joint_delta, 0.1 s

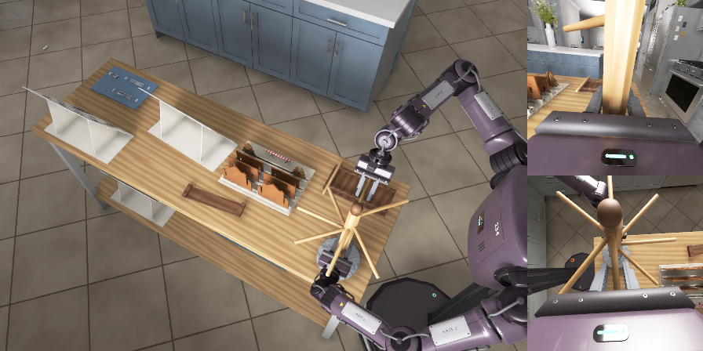R joints 115 50 -98 113 -65 24 85, 474 -81 1264, 11 46 -88, 97 -22 1, 27. L joints 54 27 -94 57 -14 69 39, 487 -19 1014, -22 -98 -1, -98 22 0, 38. Torso joints 898. Base. Camera 599 615 2375, 16 -52 -84, -96 -26 -2

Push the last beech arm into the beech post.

R507500504496492509498500 L499499501498503502497462 B500500500
